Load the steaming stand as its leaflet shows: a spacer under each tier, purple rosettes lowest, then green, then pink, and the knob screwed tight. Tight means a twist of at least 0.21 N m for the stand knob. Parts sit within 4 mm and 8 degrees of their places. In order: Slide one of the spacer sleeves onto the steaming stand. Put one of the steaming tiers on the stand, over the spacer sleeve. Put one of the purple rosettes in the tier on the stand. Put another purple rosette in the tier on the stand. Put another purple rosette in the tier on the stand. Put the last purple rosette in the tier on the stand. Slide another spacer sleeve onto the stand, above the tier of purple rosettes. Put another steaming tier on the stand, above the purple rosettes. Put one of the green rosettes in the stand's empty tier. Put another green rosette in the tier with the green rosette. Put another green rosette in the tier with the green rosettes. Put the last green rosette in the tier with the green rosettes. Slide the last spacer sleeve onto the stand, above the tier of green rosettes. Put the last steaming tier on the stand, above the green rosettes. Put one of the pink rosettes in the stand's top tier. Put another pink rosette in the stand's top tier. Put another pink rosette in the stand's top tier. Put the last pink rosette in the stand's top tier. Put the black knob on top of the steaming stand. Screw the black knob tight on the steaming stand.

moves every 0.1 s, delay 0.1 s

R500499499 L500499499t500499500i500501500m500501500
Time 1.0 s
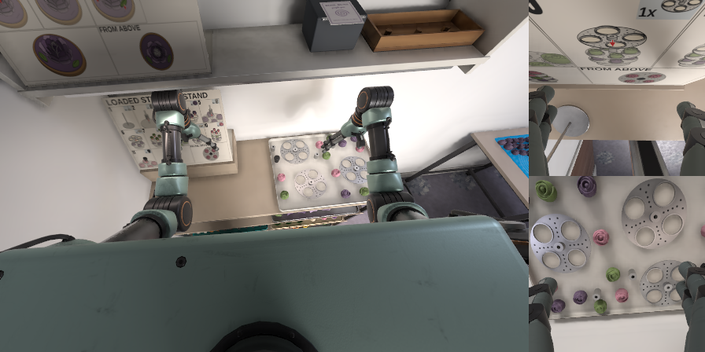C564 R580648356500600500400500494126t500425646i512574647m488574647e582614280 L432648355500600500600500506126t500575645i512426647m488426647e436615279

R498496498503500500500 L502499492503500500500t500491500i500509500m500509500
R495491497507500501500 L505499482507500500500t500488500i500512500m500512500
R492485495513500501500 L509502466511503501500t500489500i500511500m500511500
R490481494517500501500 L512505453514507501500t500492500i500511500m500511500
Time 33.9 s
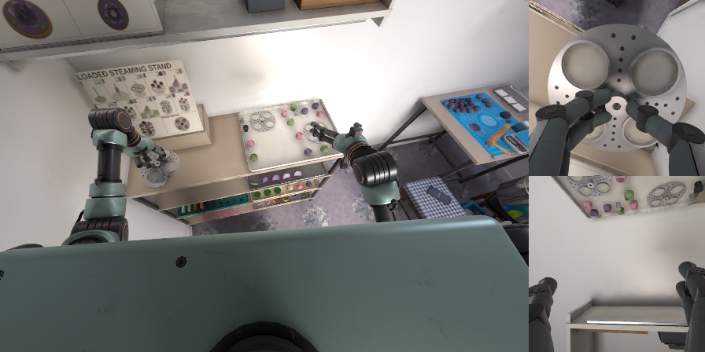C564 R559613352494542590400500494126t500425646i512574647m488574647e585621230 L392652342500600500421500439013t500518645i512487646m488487645e401612264

L499497499
L489494501500503500500
L477490504500506500500
L463485508500510500500
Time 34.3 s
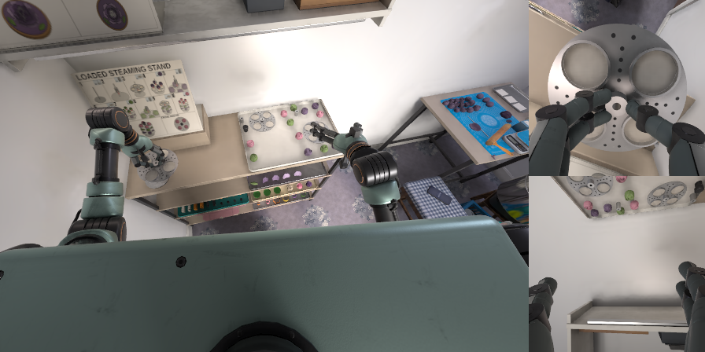C564 R559614352494542590400500494126t500425646i512574647m488574647e585621230 L388651343500600500419500442013t500518645i512487646m488487645e398610266

L454482511500512500500
L451488512500512500500
L456497511500512500500
L470509506501508501500
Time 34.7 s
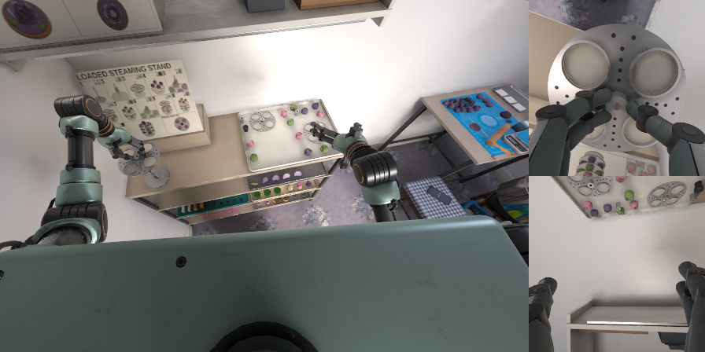C564 R559614352494542590400500494126t500425646i512574647m488574647e585621230 L371647347500600500411500455013t500518645i512487646m488487645e393602271

L487516502501504501500
L498513499
L501504499
hold
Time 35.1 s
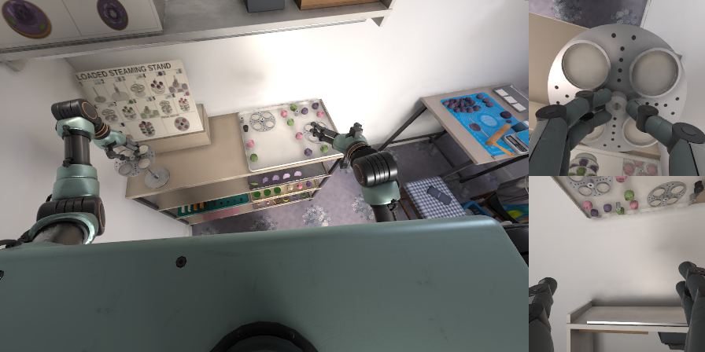C564 R559613352494542590400500494126t500425646i512574647m488574647e585621230 L365652349500600500408500460013t500518645i512487646m488487645e392600274

hold
hold
Lt500482493m500510496
hold
L502498499
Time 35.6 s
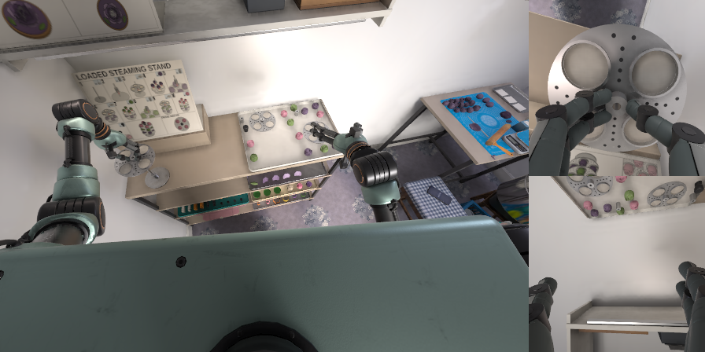C564 R559614352494542590400500494126t500425646i512574647m488574647e585621230 L365652349500600500408500460013t500518645i512487646m488487645e392600274

hold
Li500519491
Lt500483493m500509497
Li500518491
L500498499500499500500
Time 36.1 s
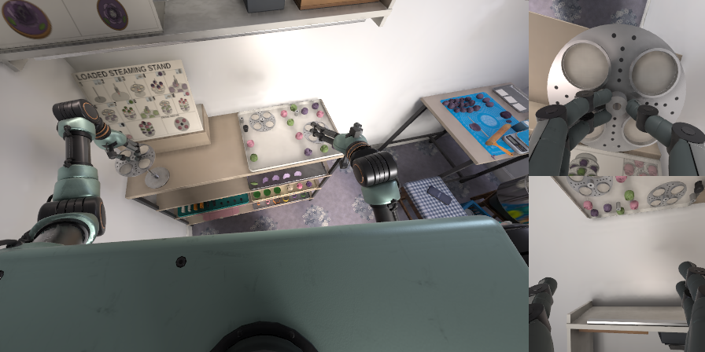C564 R559614352494542590400500494126t500425646i512574647m488574647e585621230 L366652349500600500408500460014t500518645i512487646m488487645e392600274

L500499499500497500500t500484493
L500501499500497500500
L500503499500497500500
L500503499
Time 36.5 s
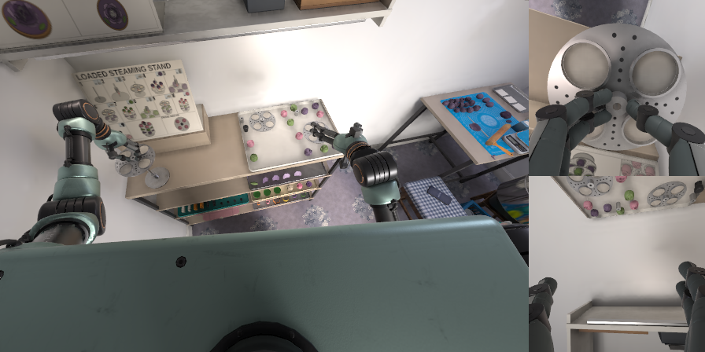C564 R559614352494542590400500494126t500425646i512574647m488574647e585621230 L365653349500600500410500457014t500518645i512487646m488487645e392600274

L500500499500499500500
hold
hold
hold
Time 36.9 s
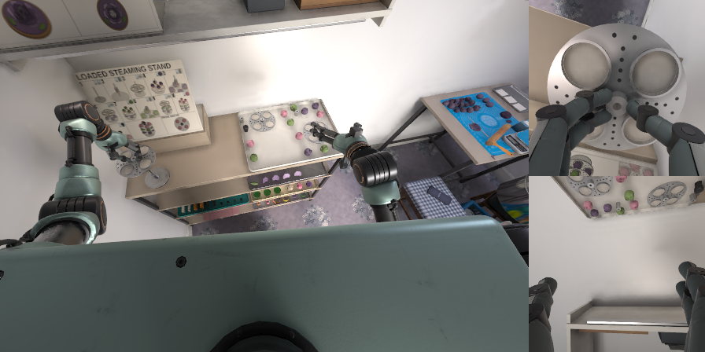C564 R559614352494542590400500494126t500425646i512574647m488574647e585621230 L365654349500600500410500456014t500518645i512487646m488488645e392600274

L501500498
L501503498
L501505499
L501504499
L501501499
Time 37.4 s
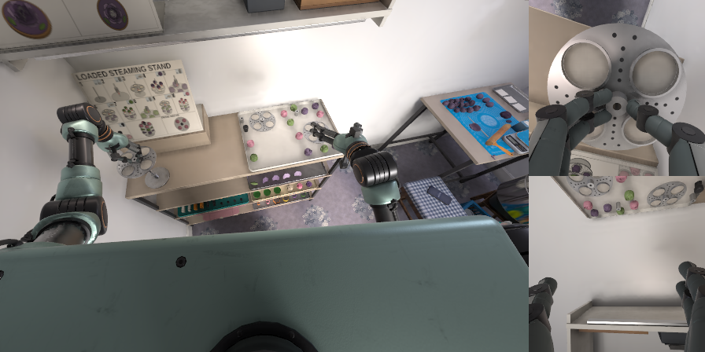C564 R559614352494542590400500494126t500425646i512574647m488574647e585621230 L365656349500600500410500456014t500518645i512487646m488488645e393600274

hold
hold
L501508499
L501517499
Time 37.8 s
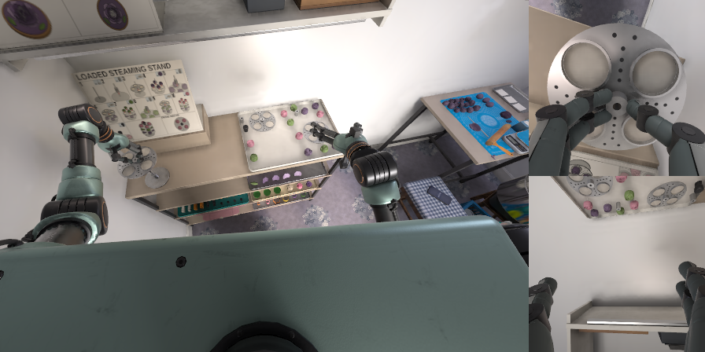C564 R559614352494542590400500494126t500425646i512574647m488574647e585621230 L365656349500600500410500456014t500518645i512487646m488488645e393601274

L501521498502500500500
L501519499504500500500
L500514498506500501500
L500508498507500501500
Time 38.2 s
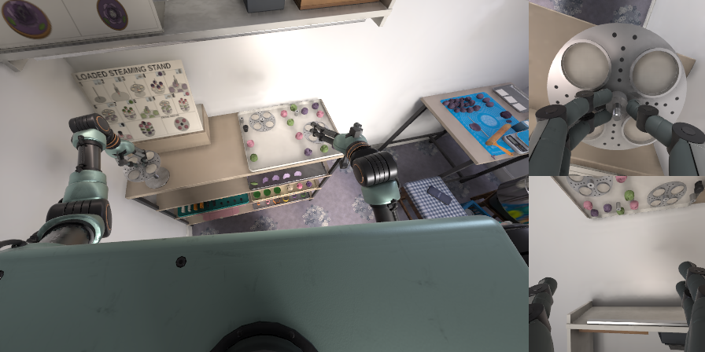C564 R559614352494542590400500494126t500425646i512574647m488574647e585621230 L365666349500600504410502456014t500518645i512487646m488488645e394603272

L500504498507500501500
L501504498507500500500
L501504498507500500500
L501504498507500501500
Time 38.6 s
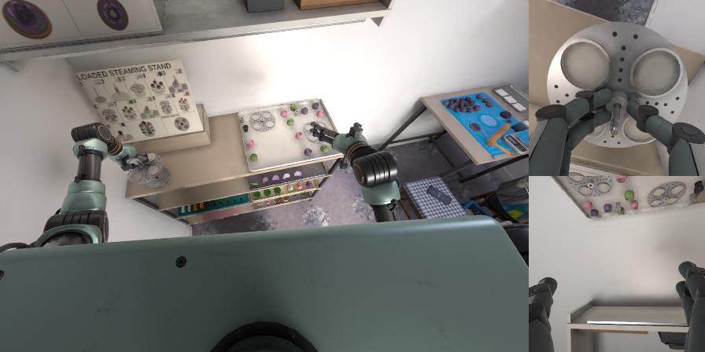C564 R559614352494542590400500494126t500425646i512574647m488574647e585621230 L365668349499599514410506456014t500518645i512487645m488488645e392605266

L501504499507500501500
L501504498507500501500
L500503498507500500500
L501504498506500500500
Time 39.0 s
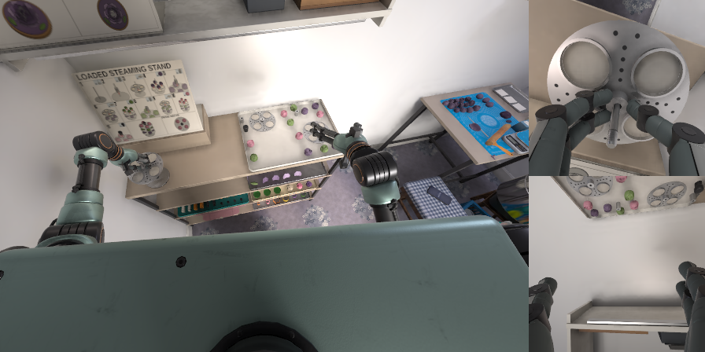C564 R559614352494542590400500494126t500425646i512574647m488574647e585621230 L365670348498597523410509457014t500518645i512488645m488488645e391607259

L501505498506500501500
L501505498507500501500
L500504498507500500500
L500504498507500500500
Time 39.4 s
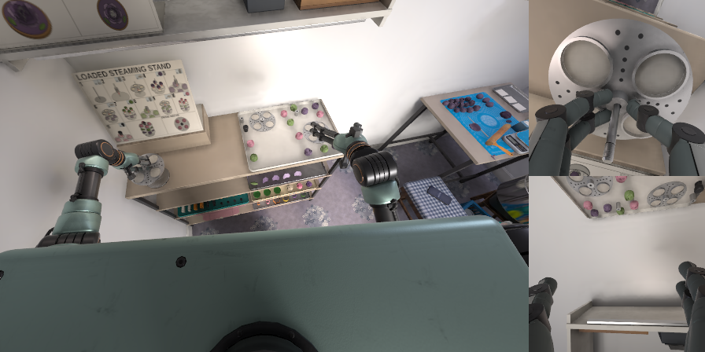C564 R559614352494542590400500494126t500425646i512574647m488574647e585621230 L365673348498595532410512457012t500518645i512488645m488489645e390607254

L501506498506500501500t500482493i500518492
L501510498505500501500t500484494
L501514499
L501515499502500500500t500486495i500517493m500506497
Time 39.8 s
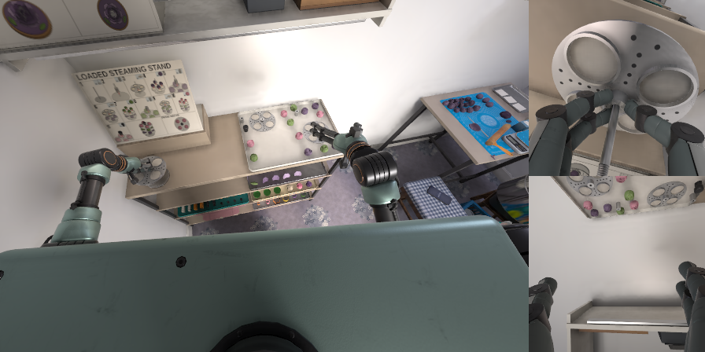C564 R559614352494542590400500494126t500425646i512574647m488574647e585621230 L365677348497592538410514458010t500516645i512488645m488490645e390609251

L501508499t500488495i500515494
L501502499t500488496i500514495m500504498
Lt500490496i500513495
Li500512495m500503498
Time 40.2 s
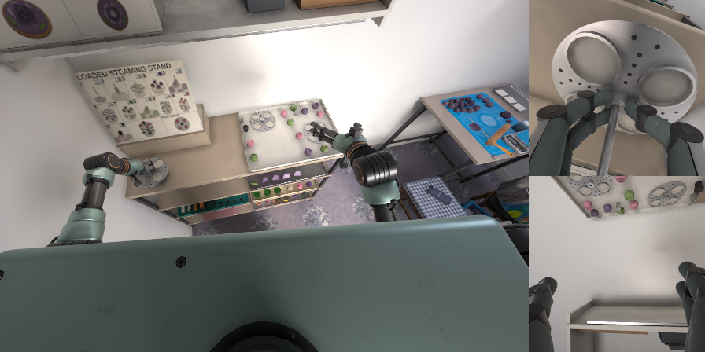C564 R559614352494542590400500494126t500425646i512574647m488574647e585621230 L365680348497592539410515458010t500517645i512488646m488490645e391609251

L501499499t500492497i500511495m500502499
L501504499500499500500m500501499
L501509500500498500500t500493497
L501510500500498500500
